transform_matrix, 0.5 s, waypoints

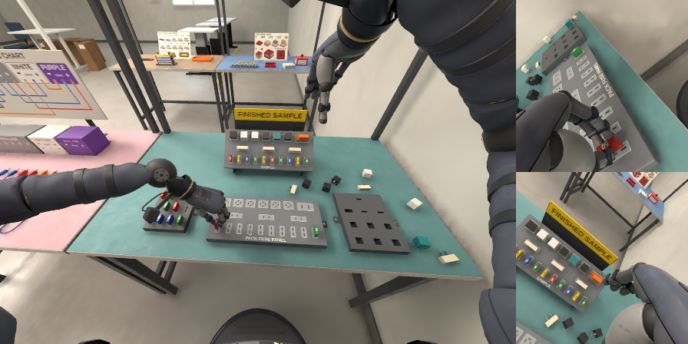R 494 -123 399, 0 0 -100, 100 0 0, 96, tips 15 -12 123, 21 106 124, 4 106 125, -13 107 122, -28 104 102. L 404 131 63, -1 -4 -100, 9 100 -4, 5, tips 15 -37 124, 24 -57 125, 6 -56 126, -10 -43 55, -22 -42 51. Base. Head 0 45. Camera 132 0 556, 71 0 -71, 0 -100 0
right matrix: 0.000 1.000 0.000 0.494 1.000 0.000 0.000 -0.123 0.000 0.000 -1.000 0.399; gripper: 0.096; thumb: 0.015 -0.012 0.123; index: 0.021 0.106 0.124; middle: 0.004 0.106 0.125; ring: -0.013 0.107 0.122; little: -0.028 0.104 0.102
left matrix: -0.996 0.090 -0.015 0.404 0.090 0.995 -0.039 0.131 0.011 -0.041 -0.999 0.063; gripper: 0.005; thumb: 0.015 -0.037 0.124; index: 0.024 -0.057 0.125; middle: 0.006 -0.056 0.126; ring: -0.010 -0.043 0.055; little: -0.022 -0.042 0.051
base: 0.000 0.000 0.000
head: 0.002 0.786

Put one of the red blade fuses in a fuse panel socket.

left matrix: -0.997 0.073 0.003 0.403 0.073 0.997 -0.035 0.132 -0.006 -0.035 -0.999 0.061; gripper: 0.000; thumb: 0.016 -0.048 0.121; index: 0.023 -0.052 0.123; middle: 0.006 -0.051 0.123; ring: -0.010 -0.044 0.055; little: -0.021 -0.041 0.051
